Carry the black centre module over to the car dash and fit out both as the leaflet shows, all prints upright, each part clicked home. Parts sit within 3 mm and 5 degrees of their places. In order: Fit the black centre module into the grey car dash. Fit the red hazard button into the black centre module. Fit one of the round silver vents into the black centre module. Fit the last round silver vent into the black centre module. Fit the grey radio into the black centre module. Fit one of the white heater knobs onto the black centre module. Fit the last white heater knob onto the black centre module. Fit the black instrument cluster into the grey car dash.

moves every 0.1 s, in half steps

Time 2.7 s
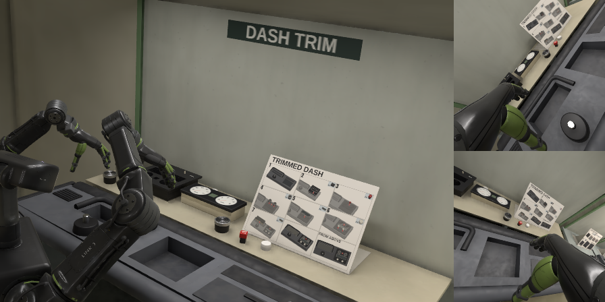C519 R457652602500600500587500549096t515488623i521606624m504606625r487607622l472604602e460636524 L399667667500600500413500451096t515512623i521394624m504394625r487393622l472396602e320667656

R501498498 L501498498
R501494498 L501494498
R501484498e499484502 L501482498e500486500
R500468496e500468500 L501466498e499472502
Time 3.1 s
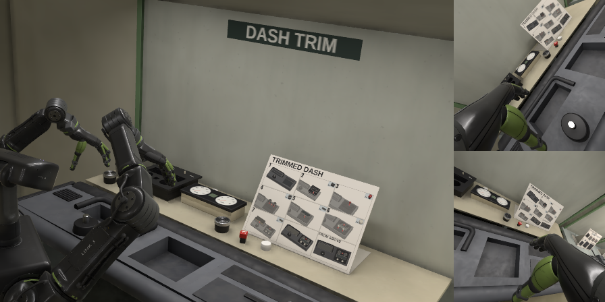C519 R457649602500600500587500549096t515488623i521606624m504606625r487607622l472604602e459634524 L399664667500600500413500451096t515512623i521394624m504394625r487393622l472396602e320666656

R501454496e497458501 L501454496e500460500
R501446496e492456504 L501448496e501452498
R499452497e494458504 L499450497e501456498
R499458497e497460503 L499456497e500462500
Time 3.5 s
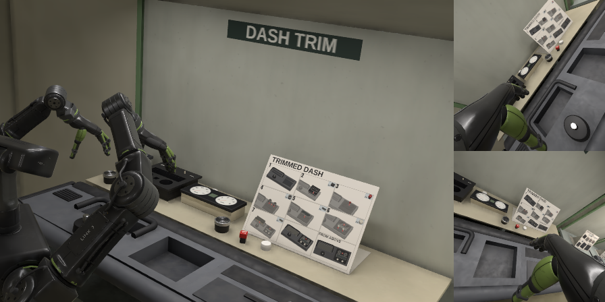C519 R457640602500600500587500549096t515488623i521606624m504606625r487607622l472604602e459625524 L399655667500600500413500451096t515512623i521394624m504394625r487393622l472396602e320656655

R501462498e499462502 L501460498e499466502
R501458498e499460502 L501458498e500462500
R501458498e499458502 L501458498e500462500
R501458496e499458502 L501456496e499462502
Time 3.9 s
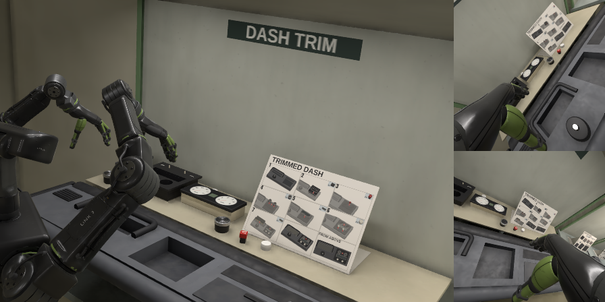C519 R457630602500600500587500549096t515488623i521606624m504606625r487607622l472604602e459616524 L399645667500600500413500451096t515512623i521394624m504394625r487393622l472396602e320647655

R500458496e499458502 L500458496e499462502
R500464496e502462501 L499464497e499468502
R499478497e504470501 L499476497e499480504
hold
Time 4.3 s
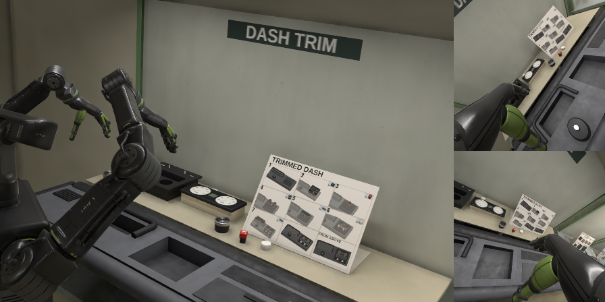C519 R457624602500600500587500549096t515488623i521606624m504606625r487607622l472604602e459608524 L399639667500600500413500451096t515512623i521394624m504394625r487393622l472396602e320640656

hold
hold
hold
hold
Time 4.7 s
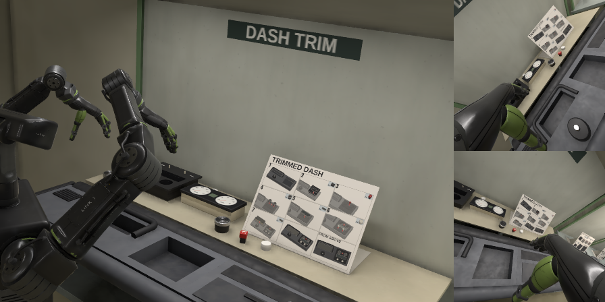C519 R457624602500600500587500549096t515488623i521606624m504606625r487607622l472604602e460608524 L399639667500600500413500451096t515512623i521394624m504394625r487393622l472396602e320640656

hold
L501498498
L499502502498498499500
L496506505496496499500
L495508509497494497500e493516502
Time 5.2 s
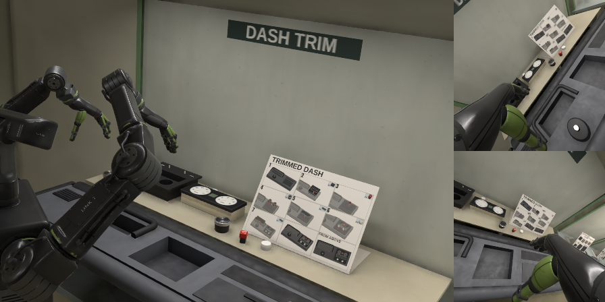C519 R457624602500600500587500549096t515488623i521606624m504606625r487607622l472604602e460608524 L399640668501600498413500450096t515512623i521394624m504394625r487393622l472396602e320641656

L493512512495494496500e491520501
L495516513493492495500e493522502
L496520516491492495500e495524502
L498524516491492495500e494532504
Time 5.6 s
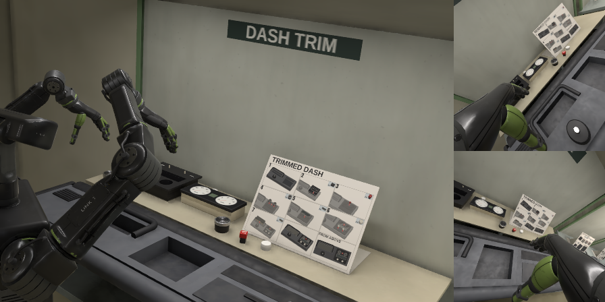C519 R457624602500600500587500549096t515488623i521606624m504606625r487607622l472604602e460608524 L398644671504600493416500445096t515512623i521394624m504394625r487393622l472396602e318645656

L503528516489490494500e500534506
L507532515489492496500e502534507
L512536513487492495500e505540510
L517536511488494493500e512542513
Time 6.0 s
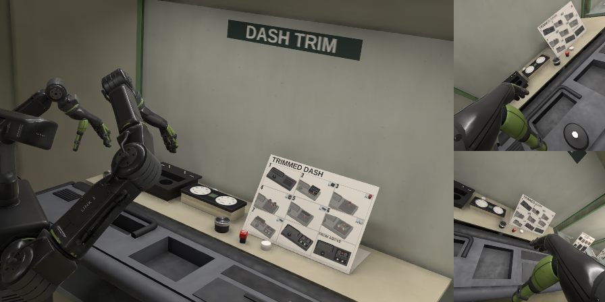C519 R457624602500600500587500549096t515488623i521606624m504606625r487607622l472604602e460608524 L399651674508599486420498441096t515512623i521394624m504394625r487393622l472396602e318653658

R501498496 L526538505489496496500e515542512
L533538502489496496500e522538510
Re499496502 L541536498489498496500e531538516
Re497500503 L550534493491502497500e539536516
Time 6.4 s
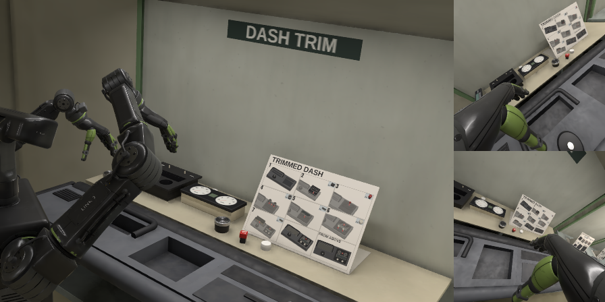C519 R457624602500600500587500549096t515488623i521606624m504606625r487607622l472604602e460607524 L406661676513596476422495438096t515512623i521394624m504394625r487393622l472396602e323661660

L557530485492504497500e540528519
L561528478494504500500e545522517
L564522472496506500500e549514516
L565516469498506499500e548504514
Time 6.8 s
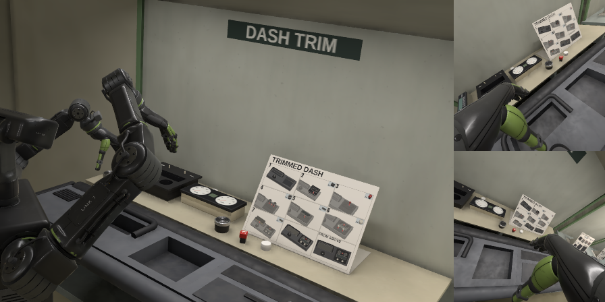C519 R457624602500600500587500549096t515488623i521606624m504606625r487607622l472604602e460607524 L420667672512595470419492442096t515512623i521394624m504394625r487393622l472396602e334666664

L564512464502506501500e545498512
L563508462506508502500e549486512
L561504461508508503500e550482510
L558500459508508503500e550478508
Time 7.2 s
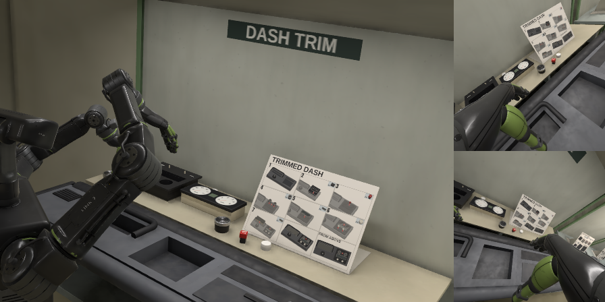C519 R458624602500600500587500549096t515488623i521606624m504606625r487607622l472604602e459608524 L434670664509596473416492446096t515512623i521394624m504394625r487393622l472396602e345664667

Re499498502 L553498460509508503500e545472504
Re497500501 L547496464513506505500e542468503
L540494466514506503500e539464499
L537492469514504503500e532468499
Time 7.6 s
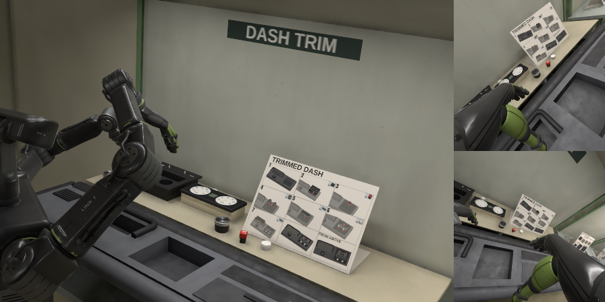C519 R458624602500600500587500549096t515488623i521606624m504606625r487607622l472604602e459607524 L444670657504598481414494450096t515512623i521394624m504394625r487393622l472396602e355657668

L531490473516502504500e533468497
L525490477516502504500e525468496
L521492482514502503500e519464494
L518492485512502502500e515470495
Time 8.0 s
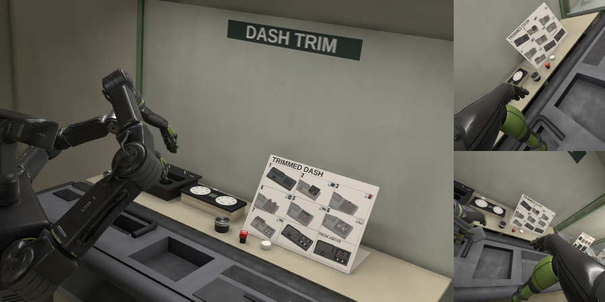C519 R458624602500600500587500549096t515488623i521606624m504606625r487607622l472604602e459607524 L450669653501600492413497451096t515512623i521394624m504394625r487393622l472396602e361650667

L513492488512500502500e512478496
L510492491510500502500e508482496
L507492494506500500500e506482496
L504494495504500500500e503488497
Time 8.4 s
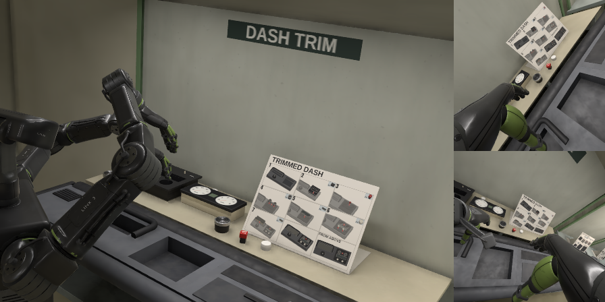C519 R458624602500600500587500549096t515488623i521606624m504606625r487607622l472604602e459607524 L453667652500600498413499451096t515512623i521394624m504394625r487393622l472396602e364645666

hold
L500498496
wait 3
L499498497502500501500
L498496495
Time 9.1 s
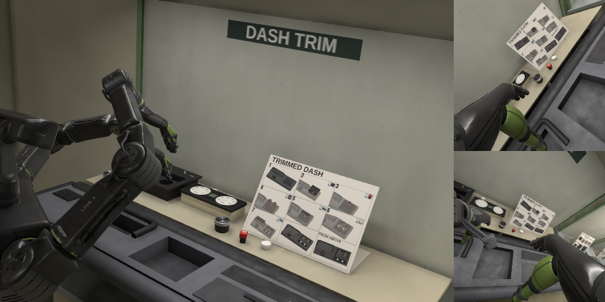C519 R457624602500600500587500549096t515488623i521606624m504606625r487607622l472604602e459607524 L453667652500600500413500451096t515512623i521394624m504394625r487393622l472396602e364644665

hold
hold
L500496496
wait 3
Li501500500r500513502l500503502
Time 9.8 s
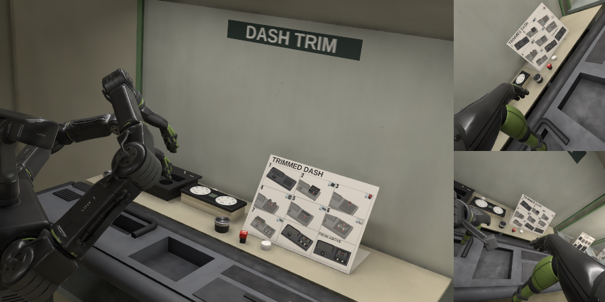C519 R458624602500600500587500549096t515488623i521606624m504606625r487607622l472604602e459607524 L453667651500600500413500451096t515512623i521394624m504394625r487393622l472396602e364644665

Li502500500m501500500r501546492l502524507
Li502500500m502500500r502561468l506556494
Lr502548450l507560465
Lr502520459l504536454
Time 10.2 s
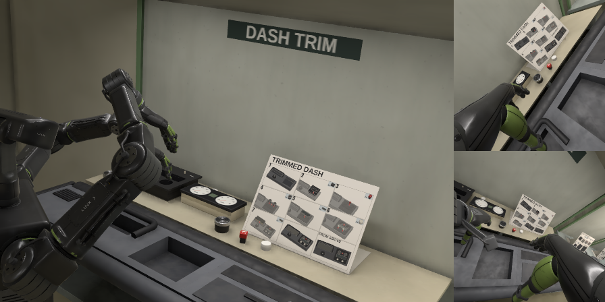C519 R458624602500600500587500549096t515488623i521606624m504606625r487607622l472604602e459607524 L453667651500600500413500451096t515512623i523395624m506394625r489457591l477453595e364644665

Ll501508468
Ll500499486
L499498497r500500495
L485502505500496500500r500499495
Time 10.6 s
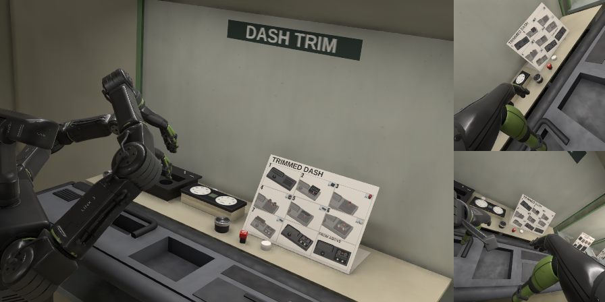C519 R458624602500600500587500549096t515488623i521606624m504606625r487607622l472604602e459607524 L453667652500600500413500451096t515512623i523394624m506394625r490460570l478461561e364644665

L468508516500490500500r500500498
L447516529498484499500r500500499
L426524543498478499500
L415526552499472502500
